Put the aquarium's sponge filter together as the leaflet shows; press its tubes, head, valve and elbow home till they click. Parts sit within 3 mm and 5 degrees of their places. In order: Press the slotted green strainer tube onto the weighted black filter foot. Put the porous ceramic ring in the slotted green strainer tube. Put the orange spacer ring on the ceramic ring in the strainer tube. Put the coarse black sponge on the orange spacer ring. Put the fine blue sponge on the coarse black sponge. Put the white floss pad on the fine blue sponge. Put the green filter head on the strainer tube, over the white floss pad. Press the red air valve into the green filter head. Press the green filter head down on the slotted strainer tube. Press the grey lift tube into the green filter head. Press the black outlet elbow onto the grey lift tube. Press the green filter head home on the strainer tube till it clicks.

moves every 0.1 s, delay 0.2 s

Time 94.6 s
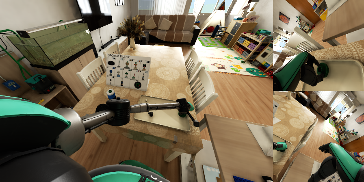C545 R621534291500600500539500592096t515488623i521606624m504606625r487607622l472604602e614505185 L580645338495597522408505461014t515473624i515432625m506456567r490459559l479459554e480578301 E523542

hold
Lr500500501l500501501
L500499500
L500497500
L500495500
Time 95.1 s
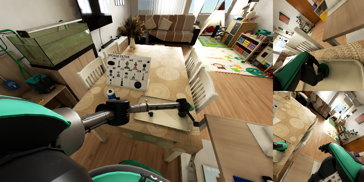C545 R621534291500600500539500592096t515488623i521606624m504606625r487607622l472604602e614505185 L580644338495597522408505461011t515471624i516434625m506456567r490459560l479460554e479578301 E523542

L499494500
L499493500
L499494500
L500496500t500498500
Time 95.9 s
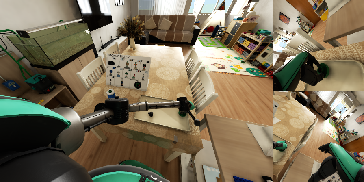C545 R621534291500600500539500592096t515488623i521606624m504606625r487607622l472604602e614505185 L580641338495597522408505461011t515471624i516434625m506456567r490459560l479460555e478577302 E523542

L485497498t500497500
L483498498500495500500
L487499498500489500500t500496499i500504499
L487499498499482500500t500497499i500503499
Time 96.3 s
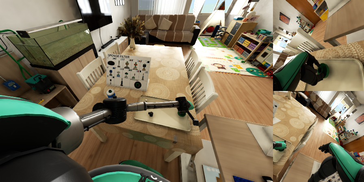C545 R621534291500600500539500592096t515488623i521606624m504606625r487607622l472604602e614505185 L576641337495597523408505460011t515471624i516434625m506456567r490459560l479460555e473579303 E523542

L485499498500479500500t500496499i500505499
L484499497500477501500t500495499
L484500497500476501500t500494499i501506499m500500499r499500499l500499499
L485500497500476501500t500493498i501507498r499499498
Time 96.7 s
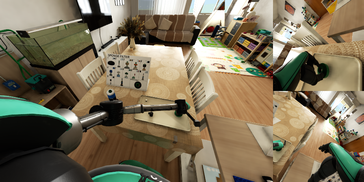C545 R621534291500600500539500592096t515488623i521606624m504606625r487607622l472604602e614505185 L570640336490597520421505439010t515470624i515434625m506456567r490459560l479460555e471583300 E523542

L484500498500476501500t500492498i501508498m500499498l500499498e506504494
L485500498500477501500t500491498i501509498m500499497r500499498l500499498e507502494
L485500498500477501500i501509498r500499498e508502493
L485501497500476501500t501491498m500500498r500499498l500500499
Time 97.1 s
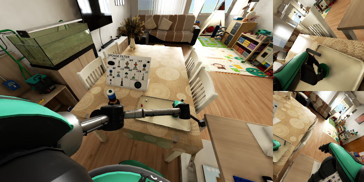C545 R621534291500600500539500592096t515488623i521606624m504606625r487607622l472604602e614505185 L565641335484597516442504419010t515470624i515435625m507456566r490458559l478459553e473584298 E523542

L484501498500476501500
L484500498500477501500e508500495
L484500498500477501500e508495501
L483500498500476501500e508490506
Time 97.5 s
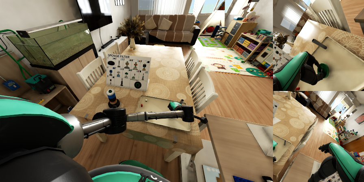C545 R621534291500600500539500592096t515488623i521606624m504606625r487607622l472604602e614505185 L557641334479597509475504403010t515470624i515435625m507455563r490457556l478459552e476586294 E523542

L484499498500477501500e509488507
L487499499500479501500e509489506
L489500499499481501500e509491504
L491503499499486501500t500492498i501508498l501499499e507494502
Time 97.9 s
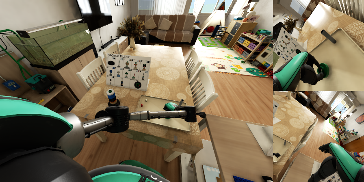C545 R621534291500600500539500592096t515488623i521606624m504606625r487607622l472604602e614505185 L551641333477597502507504400010t515470624i515435625m507455563r490457556l478459552e480582297 E523542

L493504500500490500500t500493498i501507498e504495501
L495507500500495500500t500497499i501504499m500500501r500500501l501500501e502497501
L496509500m500501503r500501502l501501502e501498501
Lt500496499i501503499r500501503l500501503
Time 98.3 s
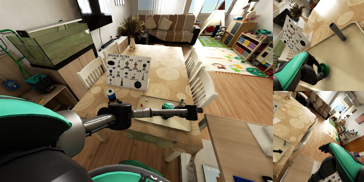C545 R621533291500600500539500592096t515488623i521606624m504606625r487607622l472604602e614505185 L547642333477597498525504403010t515470624i515435625m507455563r490457556l478458551e481580297 E523542

Lm500500503r500501502l500501502
L500500500
hold
hold
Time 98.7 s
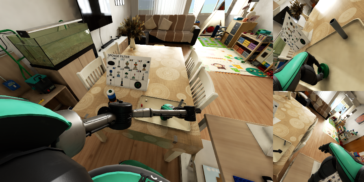C545 R621534291500600500539500592096t515488623i521606624m504606625r487607622l472604602e614505185 L547644333477597497526503403010t514470624i516434625m507456566r490458559l478459554e482580298 E523542

hold
L500501500t501497500i500503500r500500501e500497502
Lt500499500i500501500r500500501e500497503
L499501500t500501500i500499500r500500499
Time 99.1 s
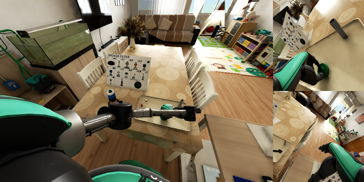C545 R621534291500600500539500592096t515488623i521606624m504606625r487607622l472604602e614505185 L547645333477597497526503403010t514470624i516434625m507456567r490458560l478459554e482579298 E523542

Lt500502500r500500499
Lt500503500i500498500
Lt500504500i500498500
Lt500509500i500494500m500500501r500500501l500500501
Lt501513500i500494500m500501504r500502503l500501502
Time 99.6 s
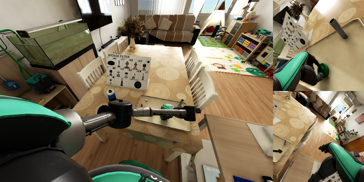C545 R621533291500600500539500592096t515488623i521606624m504606625r487607622l472604602e614505185 L547644333477597497526503403013t514471624i516431625m507456567r490458559l478459554e481579298 E523542

Lt502513501m500501505r500501505l501502503
Lt502510501m500500505r500501505l501501504
Lr500500502l501501502
L500498500t500498500r500500502l500500502
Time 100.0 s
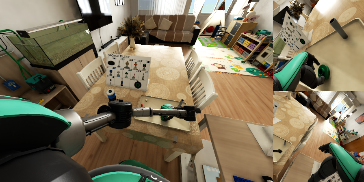C545 R621533291500600500539500592096t515488623i521606624m504606625r487607622l472604602e614505185 L546645333477597497526503403029t515485624i516425625m507457572r490460564l479461557e481579298 E523542

L500495499t500496500e500495504
L500488500e499490509
L500482500t500498500m500500501e499486513
L500479500e498486513
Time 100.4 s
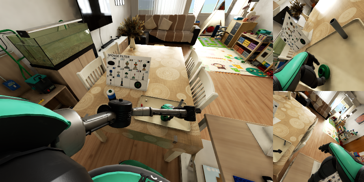C545 R621533291500600500539500592096t515488623i521606624m504606625r487607622l472604602e614505185 L547643333477597497526504403027t515483624i516425625m507456574r490460566l478461559e481577300 E523542

L500480500e498489510
L500487500
hold
hold
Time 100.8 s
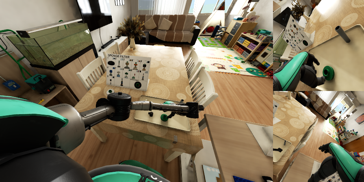C545 R621534291500600500539500592096t515488623i521606624m504606625r487607622l472604602e614505185 L547636333477597497526504403027t516482624i516425625m507456574r490460566l478461559e480573304 E523542

hold
Li500498500
Lt499507501i501490501m499500511
Lt499517501i504483502m498487534
Lt500525499i505476499m499456546
Lt500522497i506480497m501443535
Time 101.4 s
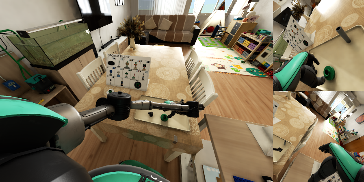C545 R621534291500600500539500592096t515488623i521606624m504606625r487607622l472604602e614505185 L547636333477597497526503403034t515487625i516418626m506457583r490460566l478461559e480573304 E523542

Li505489498m502459514
Li503495499m501479501
Lm500491499
hold
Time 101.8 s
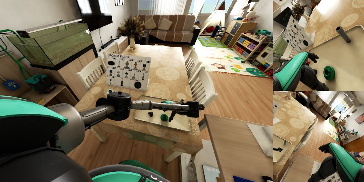C545 R621534291500600500539500592096t515488623i521606624m504606625r487607622l472604602e614505185 L547636333477597497526503403096t515510623i523395624m506403626r490460566l478461559e480573304 E523542

hold
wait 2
L500499500500504500500t500489502i500504501m500505500
L500499500499510499500t500484502i500510501m500511500
L499500500498518498500t500484501i500512500m500513500
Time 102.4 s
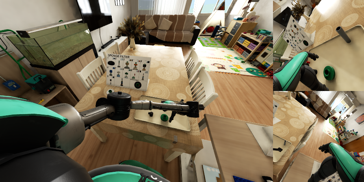C545 R621534291500600500539500592096t515488623i521606624m504606625r487607622l472604602e614505185 L547636333477597497525503403096t515512623i524394624m506394625r490460566l478461559e480573304 E523542

L499500500498523497500t500488500i500509499m500513500
L499500500497527497500t500489500i500509500m500513501
L499500500497528497500t500486500i500512500m500512500e470494515
L499500500497528497500t500488500i500512500m500512500
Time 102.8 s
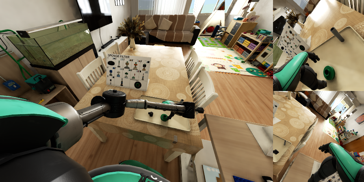C545 R621534291500600500539500592096t515488623i521606624m504606625r487607622l472604602e614505185 L547636333479598501500501400067t515492624i524409625m506411625r490460566l478461559e471573309 E523542

L499499500497528496500t500497500i500511500m500511500
L499500500497528496500t500498500i500505500m500505500
L499500501497528497500t500498500i500505500m500504500
L499500501497528497500t500501500i500501500m500501500e475489508
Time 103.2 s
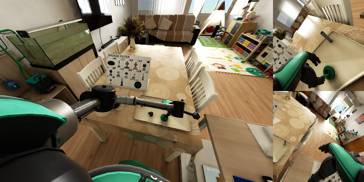C545 R621534291500600500539500592096t515488623i521606624m504606625r487607622l472604602e614505185 L546636333484599504461498408041t515481625i524424626m506426625r490460566l478461559e459570314 E523542

L499500501497527496500t501494499i500505499m500505499r500500499l500500499
L499500500497527496500t500498500i500502500m500501500r499500500l501500500
L499500500497528497500t500493499i500503500m500503499r500500499
L499500501497528497500t500501500i500500501m500498500r500500501l500500501
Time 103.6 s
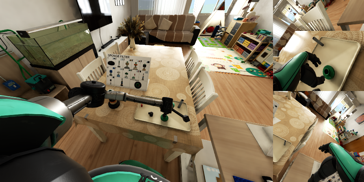C545 R621534291500600500539500592096t515488623i521606624m504606625r487607622l472604602e614505185 L547636333490599506429497430034t515478624i524428625m506430625r490460566l478461559e449567316 E523542

L499500501496528497500
L499500501496528497500i500499500e493483507
L500500501497528496500
L499500502497527496500
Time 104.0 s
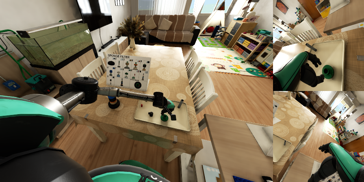C545 R621534291500600500539500592096t515488623i521606624m504606625r487607622l472604602e614505185 L547636333496600504407498463034t515477624i524428626m506428625r490460566l478461560e444562319 E523542

L499500502497525497500
L500498503497520497500
L501499501498515498500
L500500500499508499500
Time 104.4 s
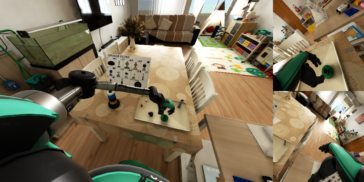C545 R621534291500600500539500592096t515488623i521606624m504606625r487607622l472604602e614505185 L546636333501600501400501498035t515478624i524428626m506428625r490460566l478461560e445558320 E523542

hold
hold
L500499500
hold
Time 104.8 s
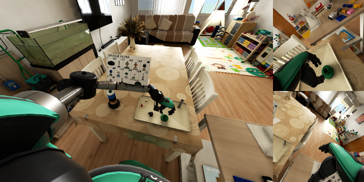C545 R621534291500600500539500592096t515488623i521606624m504606625r487607622l472604602e614505185 L546636334503600500400503508035t515478624i524428626m506428625r490460566l478461560e445559320 E523542

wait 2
Le499505499
Le497515494
Le495525489
Le496528486
Le498529485
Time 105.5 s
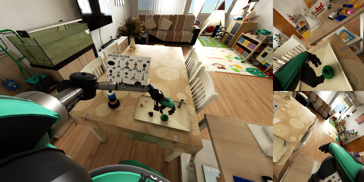C545 R621534291500600500539500592096t515488623i521606624m504606625r487607622l472604602e614505185 L547636333503600499400503508035t515478624i524428626m506428625r490460566l478461560e444564318 E523542

Le499528484
Le501528483
Le503527481
Le506526480
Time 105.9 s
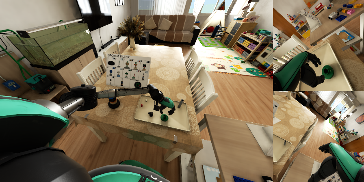C545 R621534291500600500539500592096t515488623i521606624m504606625r487607622l472604602e614505185 L546636334503600499400503508035t515478624i524428626m506428625r490460566l478461560e443575311 E523542

Le508525479
Le510525478
Le509518483
hold
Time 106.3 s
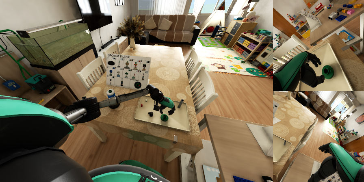C545 R621534291500600500539500592096t515488623i521606624m504606625r487607622l472604602e614505185 L546636334503600499400503508035t515478624i524428626m506428625r490460566l478461560e446585303 E523542

hold
hold
L500504498
L500509496
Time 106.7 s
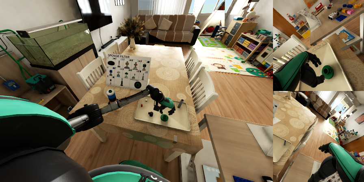C545 R621534291500600500539500592096t515488623i521606624m504606625r487607622l472604602e614505185 L547636333502600499400503508035t515478624i524428626m506428625r490460566l478461560e447587301 E523542

L500515494
L500518495
L500518496
L500514498t500498500i500503500m500502500
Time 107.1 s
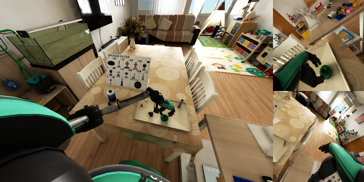C545 R621534291500600500539500592096t515488623i521606624m504606625r487607622l472604602e614505185 L547640332503600500400503508035t515478624i524428626m506428625r490460566l478461560e447588300 E523542

L500507500t500492500i500509500m500508500
L500504500t500489500i500512500m500511500
Lt500499499i500502499m500502500
Lt500495498i499503498m500497499r500500498l501500499
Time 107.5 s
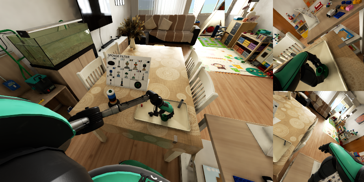C545 R621534291500600500539500592096t515488623i521606624m504606625r487607622l472604602e614505185 L547645332503600500400503508028t515476625i524431627m506435625r490460566l478461560e448590298 E523542

Lt501493498i499504498m500497499r500500497l501500497
Lr500500497
Lr500500497l501500497
Lr500500497
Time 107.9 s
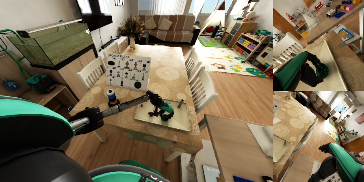C545 R621534291500600500539500592096t515488623i521606624m504606625r487607622l472604602e614505185 L547645331503600500400503508027t515475624i524434625m506433624r490460564l479461557e448590298 E523542

L500501500r500500497l500499498
Ll500499498
hold
Lr500499498l500499499
L500500500
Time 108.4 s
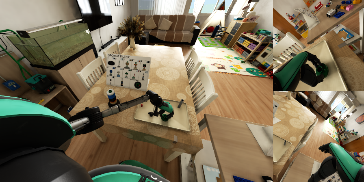C545 R621534291500600500539500592096t515488623i521606624m504606625r487607622l472604602e614505185 L547645332503600500400503508026t515475624i524434625m506433624r490459559l478460554e448590298 E523542

hold
L500499499
Lr500499499
L500499500
Lt500495500i500503500m500503500l500500499
Lt500496500m500502500l500499499
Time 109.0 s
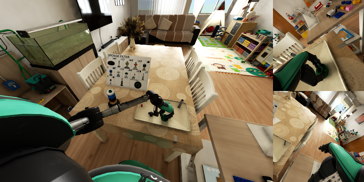C545 R621534291500600500539500592096t515488623i521606624m504606625r487607622l472604602e614505185 L547645331502600500400502508022t515471623i524435625m506433624r490458558l478459553e448590298 E523542

L501498500t500499500i500502500
Lt500498499i499503499m500502500r500500501l501500501
L500498500t500497499
L500498500t500497500i500502500m500501500r500500502
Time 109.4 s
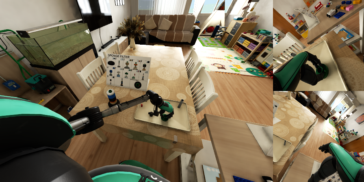C545 R621534291500600500539500592096t515488623i521606624m504606625r487607622l472604602e614505185 L547644331503600500400503508021t515471624i524436625m506434625r490458558l478459553e448590298 E523542

L500495500l500501501
L500493500t501496499i500502500m500501500
L499493500t501495499i499503499r500500499
Lt501494499i499504499m500503499l500499499
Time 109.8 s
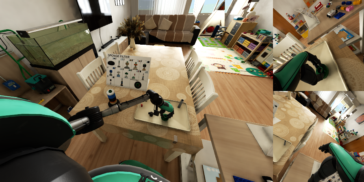C545 R621534291500600500539500592096t515488623i521606624m504606625r487607622l472604602e614505185 L547643331503600500400503508020t515471624i524436626m506434625r490458560l479460554e448589298 E523542

hold
hold
hold
L500491500
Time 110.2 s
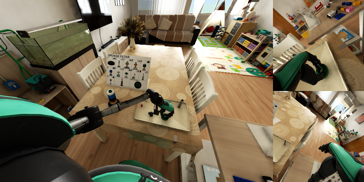C545 R621534291500600500539500592096t515488623i521606624m504606625r487607622l472604602e614505185 L547642331503600500400503508020t515470624i524436625m506435625r490458559l478459553e447589299 E523542

L500482500
L496469501
L492463503500499501500
L487467504500494501500
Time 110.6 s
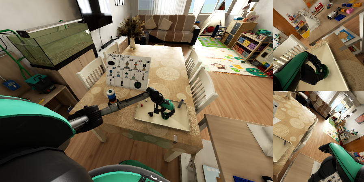C545 R621534291500600500539500592096t515488623i521606624m504606625r487607622l472604602e614505185 L546636331503600500400503508020t515470624i524436625m506435625r490458559l478459553e446588300 E523542

L484477505500488500500t501493498i500504499m500503499r499499499
L477485506500484500500t501492498r499499498l500500499
L472487509500482500500i499505499m500504499l500500498
L470487510500481500500
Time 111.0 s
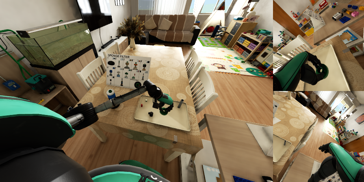C545 R621534291500600500539500592096t515488623i521606624m504606625r487607622l472604602e614505185 L540625334502600501400502494019t515470624i524436625m506435625r490458558l478459553e438587300 E523542

L471487510500481500500r500499499l500499499
L470488510500481501500
L470488511500481501500
L469488512500481500500
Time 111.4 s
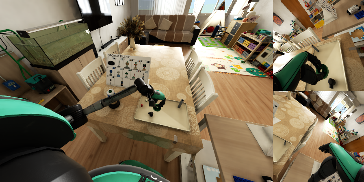C545 R621534291500600500539500592096t515488623i521606624m504606625r487607622l472604602e614505185 L528620338502600501405502468019t515470624i524437626m506435625r490457557l478458551e428586298 E523542

L469488511500482500500
L469489510500482501500
L469488510500481501500
L469488511500481501500
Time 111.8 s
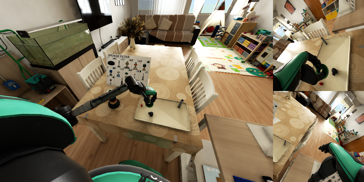C545 R621534291500600500539500592096t515488623i521606624m504606625r487607622l472604602e614505185 L515615342502600502417503444019t515470624i524437626m506435625r490457557l478458551e418584294 E523542

L469488511500481500500
L470489510500481500500
L469490510500481501500
L470490510500482501500
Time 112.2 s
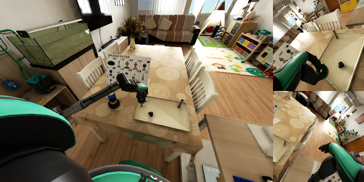C545 R621534291500600500539500592096t515488623i521606624m504606625r487607622l472604602e614505185 L503610347502600502435503424019t515470624i524437626m506435625r490457557l478458551e411582291 E523542

L470491511500482501500
L470491511500481500500
L469492511501481500500
L469492511501481501500
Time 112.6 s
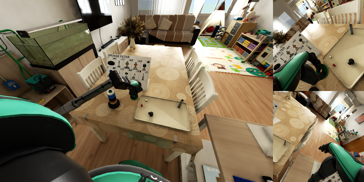C545 R621534291500600500539500592096t515488623i521606624m504606625r487607622l472604602e614505185 L491607351501600502457502410019t515470624i524437626m506435625r490457557l478458551e406579289 E523542

L469492512500481501500
L469492512500481501500
L469493512500481500500
L470494511500481500500
